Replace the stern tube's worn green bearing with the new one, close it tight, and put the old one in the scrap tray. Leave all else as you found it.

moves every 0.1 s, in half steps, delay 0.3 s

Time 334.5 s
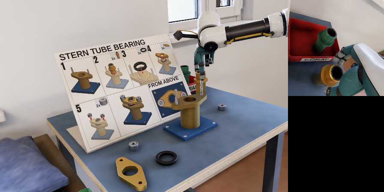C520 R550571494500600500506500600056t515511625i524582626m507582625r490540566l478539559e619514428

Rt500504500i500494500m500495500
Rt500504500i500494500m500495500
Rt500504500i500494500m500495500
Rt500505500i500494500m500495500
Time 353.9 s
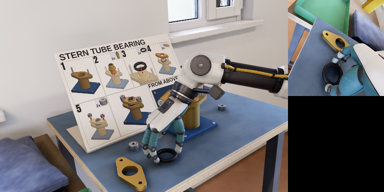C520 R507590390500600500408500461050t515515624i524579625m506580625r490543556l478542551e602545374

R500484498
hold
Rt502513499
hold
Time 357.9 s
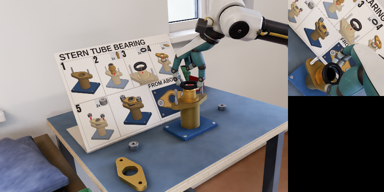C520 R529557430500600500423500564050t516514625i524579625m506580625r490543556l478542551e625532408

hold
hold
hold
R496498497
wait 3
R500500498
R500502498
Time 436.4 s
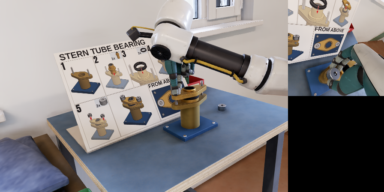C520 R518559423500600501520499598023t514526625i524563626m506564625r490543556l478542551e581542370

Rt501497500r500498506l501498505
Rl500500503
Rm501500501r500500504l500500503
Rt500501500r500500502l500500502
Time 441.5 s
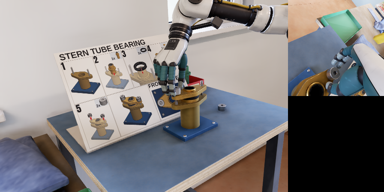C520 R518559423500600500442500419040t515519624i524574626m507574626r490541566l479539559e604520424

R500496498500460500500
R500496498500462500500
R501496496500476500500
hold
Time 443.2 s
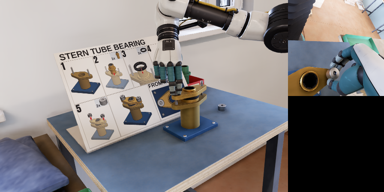C520 R517559422500600499489499401022t515527624i524564625m506564626r490541566l479539559e589523418

Rl500500498
Rr500500497l500500498
hold
R500496498500502500500r500501497l500501498
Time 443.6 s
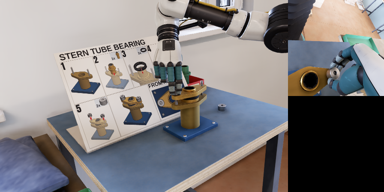C520 R517559422500600499489499401019t515529624i523564625m506563625r490541562l479540555e589523418

R500496498500516500500
R500496498502532500500
R502496498502540500500r499501498l500501499
R502496498500540500500
R500496498500540500500
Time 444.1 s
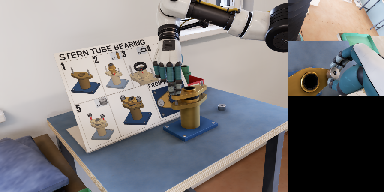C520 R517559423500600499481500402019t515529624i524563625m506563625r490541558l479540552e590523419

R500496498500540500500
R500496498500542502500
R500496498500542502500
R500496498500540500500
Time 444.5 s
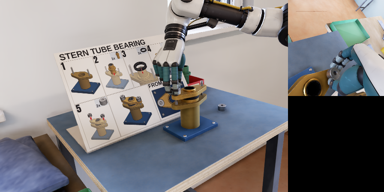C520 R518559422501600500454500411019t514529624i524563625m506563625r490542556l478541551e599521422

R500496498500540500500
R500496498500540500500
R500496498502540500500
R500496498502540500500
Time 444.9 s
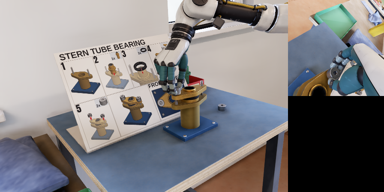C520 R518559422500600499430500429019t514529624i524563625m506563625r490542556l478541551e609519425

R500496498500540500500
R500496498500540500500
R500496498500540500500
R500498498500542500500t504517495r500501500
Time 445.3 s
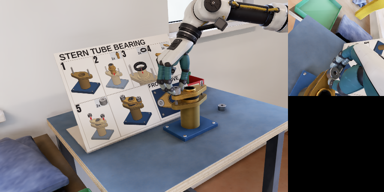C520 R518559423500600500412500452019t514529624i524563625m506563625r490542556l478541551e616518426

R500498498502540500500
R500498498502540500500
R500498498500540500500
R500498498500540500500
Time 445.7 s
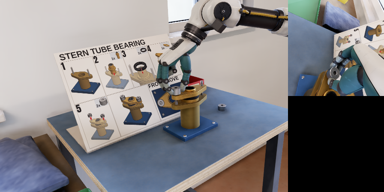C520 R518559423500600499402500480019t515529624i524563625m506563625r490543556l478541551e620521423

R501498496500540498500
R499498496502540498500
R499498496502540500500
R500498498500540500500
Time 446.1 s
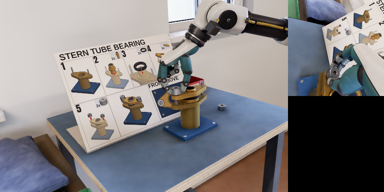C520 R518559423499600499400499505019t515529624i524564625m506563625r490543556l478541551e620527415

R500498498500540500500
R500498498500540498500t502516495
R498498498500540498500
R498498498500540498500
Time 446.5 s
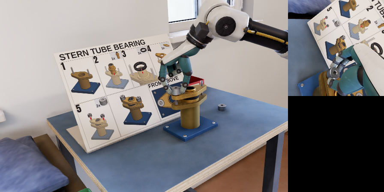C520 R518559423499600499406499534019t515529624i524563625m506563625r490543556l478541551e616536403

R498498498502540500500
R498498498502540500500
R500498498500540498500
R500498498500540498500
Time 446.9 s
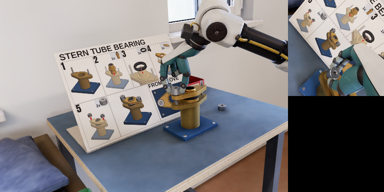C520 R518559423500600499422500563019t515528624i524563625m506562625r490543556l478541551e609542391

R500498498500540500500
R500498498502540500500
R500496498502540498500
R498496498500540498500t502517495m501493498
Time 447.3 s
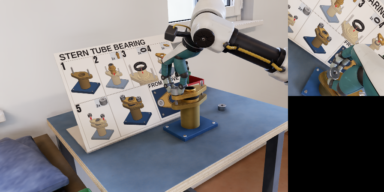C520 R518559423500600500443500582019t515528624i524563625m506562625r490543556l478541551e602544380

R498498498500540500500
R500498498500540500500
R500498498500540500500
R500498498500540500500
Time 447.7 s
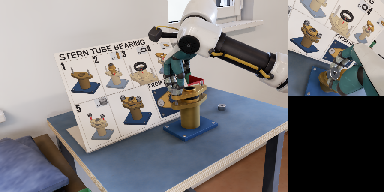C520 R518559422500600500469500595020t514528624i523563625m506563625r490543556l478541551e594544374

R500498498500540500500
R500498498500540498500
R500498498500538498500
R500498498500524500500
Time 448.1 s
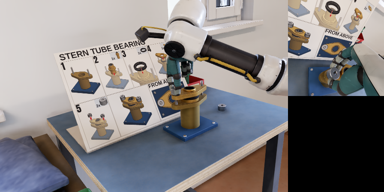C520 R518559422499600500498500600020t514528624i524563625m507563626r490543556l478541551e588543370

hold
hold
Rt503513497i499493498m499494498
Rt501504499i500498499m500498499
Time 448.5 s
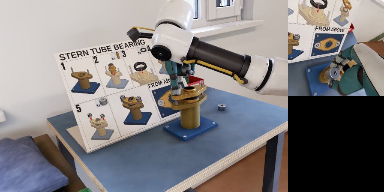C520 R518559422500600500520500598020t514528624i524563625m507563626r490543556l478541551e582542370

Rt500499500i500501500m500501500
Rt500497500i500503500m500503500
Rt500496500i500505500m500505500
Rt501490500i500511500m500512500r500499502l500499502
Rt501494500i500509500m500509500r500498506l500498505
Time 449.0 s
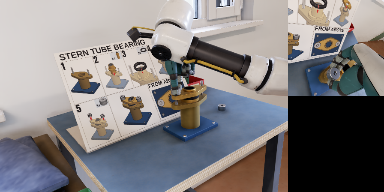C520 R518559422500600500520500598021t514527624i524563625m507563626r490543556l478541551e582542370

Ri500505500r500499504l500499504
hold
Rm500499499r500500502l501500502
hold
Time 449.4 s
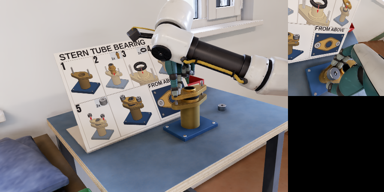C520 R518559423500600500520500598040t515519624i524574625m507574626r490541559l478540554e582542370

Rr500500502
Rr500500502l500500502
Rr500500502
hold
R500496498500498500500r500499501
R500496498500484500500r500499501
R500496498500468500500
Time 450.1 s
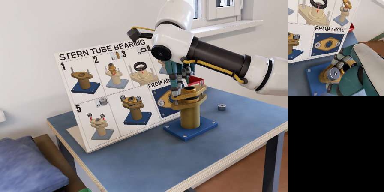C520 R518559422500600500520500598041t515519624i524575625m507574625r490541565l478539559e582542370

R502496498500462500500
R502496498500460500500
R500496498502460500500
R501498496502460500500
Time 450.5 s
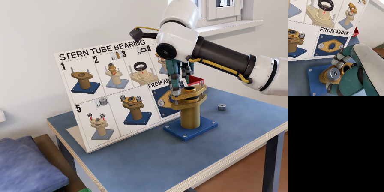C520 R517559422500600500509500600041t515519624i524575625m507574625r490540566l478539559e584542370

R501498496500460500500
R500498498500460500500
R500498500500460502500
R500498498500460502500
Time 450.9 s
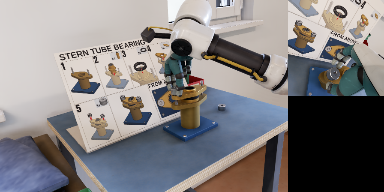C520 R518559422500600500480500598041t515519624i524575625m507574625r490540566l478539559e591544371

R500496498500458500500
R500496498500458500500
R500496498500460500500
R500496498500460500500
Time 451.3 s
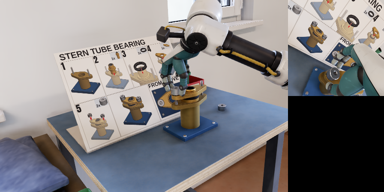C520 R518559423500600500449500586041t515519624i524575625m507574625r490540566l478539559e598545376

R500496498500460500500
R500498498500462500500
R500498498498460502500
R498498498498460502500
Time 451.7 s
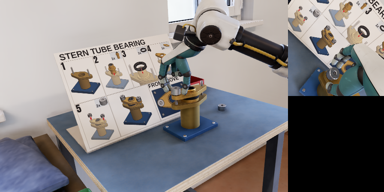C520 R518559423500600500428500570041t515519624i524575625m507574625r490540566l478539559e606543385

R500496498500460500500
R498496498500460500500
R498498498500460500500
R498498498500460500500
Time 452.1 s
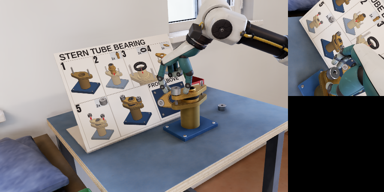C520 R518559423500600500411500546041t515519624i524575625m507574625r490540566l478539559e613539397

R498496498500460502500
R500496498498462502500
R500498498498462500500
R498498500500460500500
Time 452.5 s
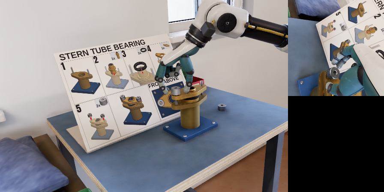C520 R518559423500600500402500518041t515519624i524575625m507574625r490540566l478539559e618532409

R498496500500460500500
R498496498500460500500
R498496498500460500500
R500498498500460500500
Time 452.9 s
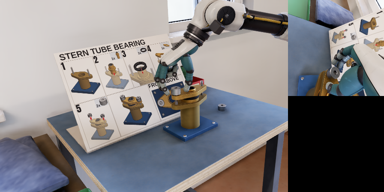C520 R518559423500600500401500490041t515519624i524575625m507574625r490540566l478539559e620524419

R498498498500460500500
R498498498498460500500
R498496498498460500500
R498496498500460500500
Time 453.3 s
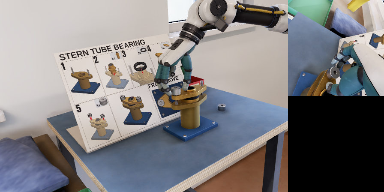C520 R518559423500600500409500458041t515519624i524575625m507574625r490540566l478539559e618519425

R499496496500460500500
R499498496500460500500
R500498498500460500500
R500498498500460500500
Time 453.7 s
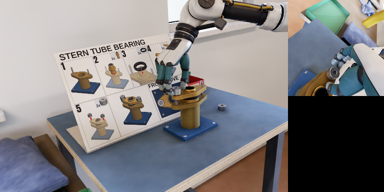C520 R518559423500600500425500433040t515519624i524575625m507574625r490540566l478539559e612518426

R500496498500460500500
R500496498500460500500
R500496498500460498500
R500498498500460498500
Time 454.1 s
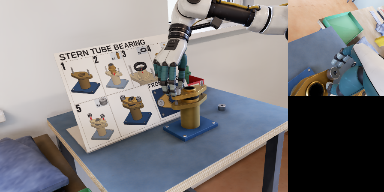C520 R518559423500600500445500417040t515519624i524575625m507574625r490540566l478539559e605520424

R500496498500460500500
R500496498500462500500
R500496498502476500500
hold
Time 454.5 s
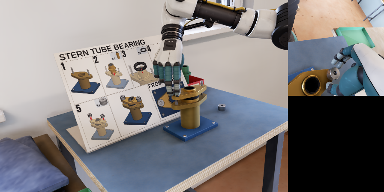C520 R518559423500600499475499403040t515519624i524575625m507574625r490540566l478539559e595522421

hold
hold
Rt500504500i500495500m500496500
hold
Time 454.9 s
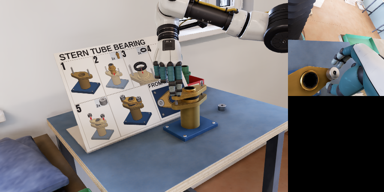C520 R517559423500600500489500401040t515519624i524575625m507574625r490540566l478539559e589523418

Rt500504500i500495500m500496500
Rt500504500i500495500m500496500
Ri500495500m500496500
Rt500503500i500495500m500496500
